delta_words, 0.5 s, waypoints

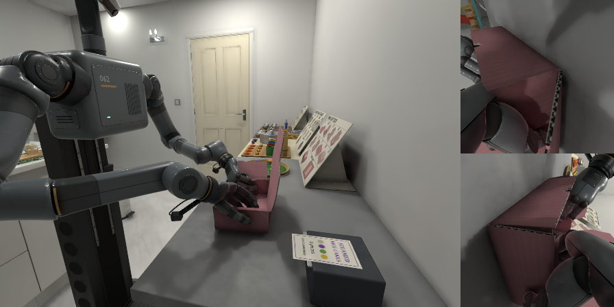R 41 317 520, 76 64 -16, 17 4 98, 26, tips 17 29 122, 26 72 125, 6 71 124, -14 68 121. L 78 331 737, 87 49 -6, 16 -18 97, 0, tips 18 -39 123, 24 -53 125, 6 -51 123, -14 -43 56. Base. Camera 362, -1 25 97, 100 2 0

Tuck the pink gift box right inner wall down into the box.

R right 1 down 5 near 5 tipaway 10 tipright 3 close 21t500509499i499492499m500495499r500497500 L right 1 down 12 away 4 cw 1 tipright 3t503474488i499516493m500510494r500500500 B500500500
